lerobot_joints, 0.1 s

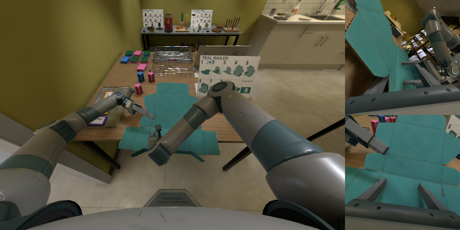R joints 78 -1 -121 123 -153 106 -47, 491 48 800, 74 -1 -67, -1 -100 0, 112. L joints 54 37 -67 69 140 -83 -43, 572 113 850, -40 -88 -25, -59 4 81, 87. Torso joints 681. Base. Head 0 50. Camera 131 1 1402, 64 0 -77, 0 -100 0
{"right_j1.pos": 78.1, "right_j2.pos": -0.8, "right_j3.pos": -121.1, "right_j4.pos": 123.2, "right_j5.pos": -153.2, "right_j6.pos": 105.8, "right_j7.pos": -46.9, "right_grip.pos": 87, "left_j1.pos": 53.6, "left_j2.pos": 36.7, "left_j3.pos": -66.8, "left_j4.pos": 68.7, "left_j5.pos": 139.9, "left_j6.pos": -83.2, "left_j7.pos": -42.8, "left_grip.pos": 68, "t1.pos": 681.2, "forward.pos": 0.0, "left.pos": 0.0, "turn_left.pos": 0.0, "pan.pos": -0.1, "tilt.pos": 50.0}

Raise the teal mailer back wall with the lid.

{"right_j1.pos": 78.0, "right_j2.pos": -0.3, "right_j3.pos": -121.1, "right_j4.pos": 122.8, "right_j5.pos": -152.7, "right_j6.pos": 104.6, "right_j7.pos": -47.2, "right_grip.pos": 87, "left_j1.pos": 53.3, "left_j2.pos": 39.5, "left_j3.pos": -66.9, "left_j4.pos": 74.5, "left_j5.pos": 138.3, "left_j6.pos": -78.8, "left_j7.pos": -47.0, "left_grip.pos": 58, "t1.pos": 678.8, "forward.pos": 0.0, "left.pos": 0.0, "turn_left.pos": 0.0, "pan.pos": -0.1, "tilt.pos": 50.0}
